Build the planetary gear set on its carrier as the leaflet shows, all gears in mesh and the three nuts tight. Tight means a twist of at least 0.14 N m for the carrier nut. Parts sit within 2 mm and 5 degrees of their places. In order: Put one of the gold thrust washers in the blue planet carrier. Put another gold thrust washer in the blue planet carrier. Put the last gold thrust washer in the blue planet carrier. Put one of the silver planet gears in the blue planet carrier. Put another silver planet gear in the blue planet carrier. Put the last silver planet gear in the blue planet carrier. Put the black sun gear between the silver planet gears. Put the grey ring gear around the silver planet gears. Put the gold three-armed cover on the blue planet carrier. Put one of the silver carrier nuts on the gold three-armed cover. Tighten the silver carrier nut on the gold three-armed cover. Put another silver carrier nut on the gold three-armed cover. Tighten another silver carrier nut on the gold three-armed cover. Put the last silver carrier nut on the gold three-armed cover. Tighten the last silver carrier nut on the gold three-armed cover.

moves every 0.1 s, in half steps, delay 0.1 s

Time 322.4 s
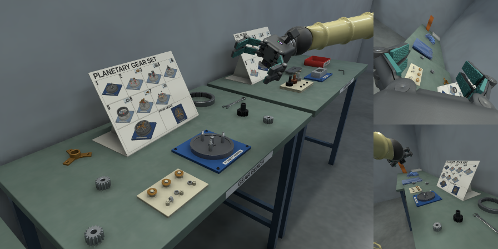C527 R545551443424513436437459566112e704530506

R473532492492526489500
R470532490490530487500
R470532490490534487460
R470530490490534487460
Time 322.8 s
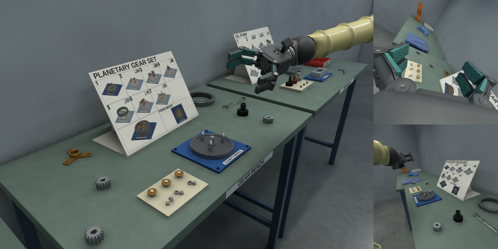C527 R539558441414516451449468580112e701530507

R468530490490534487460
R468528490488534487460
R468528488488534487469
R470526490490534487500
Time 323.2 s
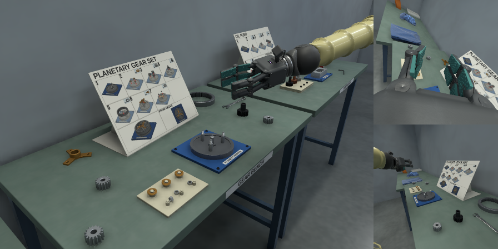C527 R531565439406523475471481594043e689534511

R470528488490534487500
R468526488490534487500
R468526490490534487500
R468526490490534487500e413460482
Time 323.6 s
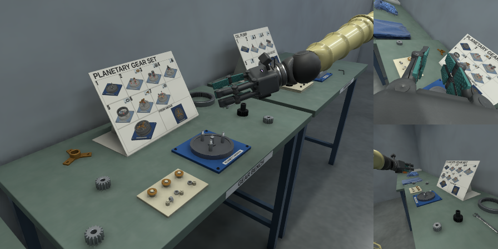C527 R524571437405531497494491599040e672530510

R468528488488534487500
R468528488488534485500
R470528488490534485500
R470528488490536487500
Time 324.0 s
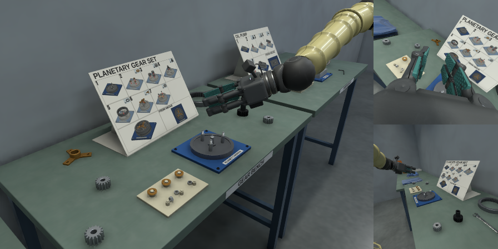C527 R518577436409540515516498599040e658524507

R470528488490536487500
R468528490490534487500
R470530488490534485500
R470530488490534485500
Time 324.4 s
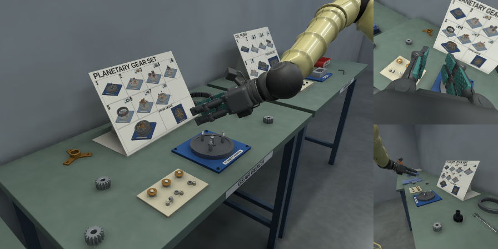C527 R511584433422552536543503590040e633516497

R470530488490534487500
R470532488490534487500
R470532490490534487500
R470534490490534487500
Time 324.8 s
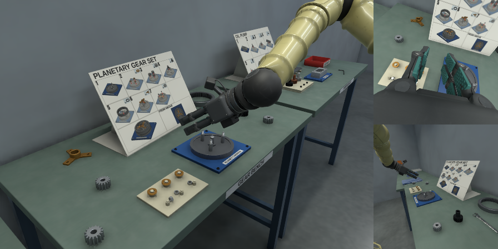C527 R505590431436561548563505578040e619515490

R472536488488534487500
R472540488488534485500
R472542490490532487500
R472548490490530487500
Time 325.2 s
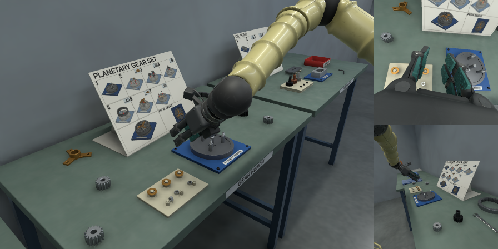C527 R499598429457571556581503559040e603517481

R476552489490528489500
R483552492495522493500
R489544495497512494500
R495524497498506498500
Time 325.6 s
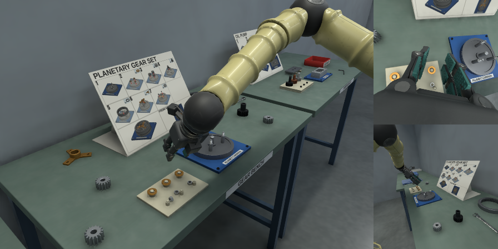C527 R494611427474577558591499542040e589525474

hold
R502500500
hold
R500502500
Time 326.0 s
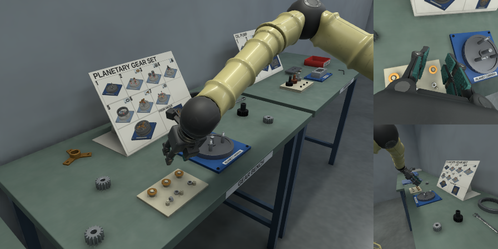C527 R494612427474577558591500541040e588526474

R503510504
R507520505500498500500
R507528505
R505532503
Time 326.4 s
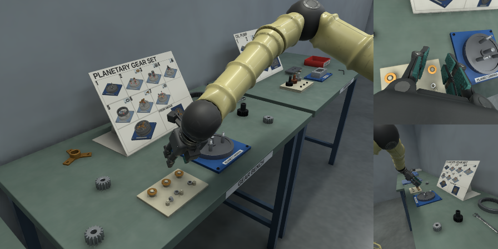C527 R495616428474577558591500542040e588528475

R500532500
R500528498
R500518500
R500508500
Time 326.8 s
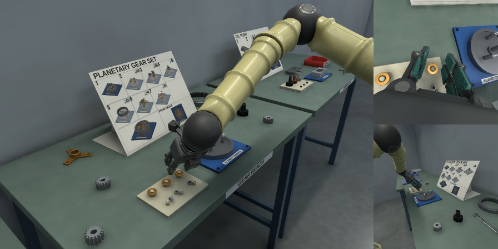C527 R495622428474577558591500542040e587531475

hold
hold
R500500500500500500482
hold
hold
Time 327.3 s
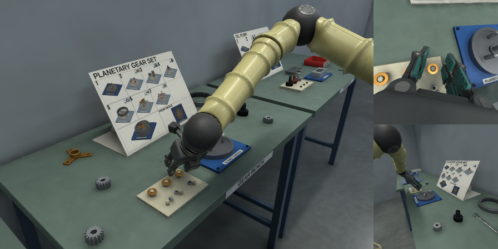C527 R495622428473577558591500542038e586531475

hold
hold
R500498500500500500494
hold
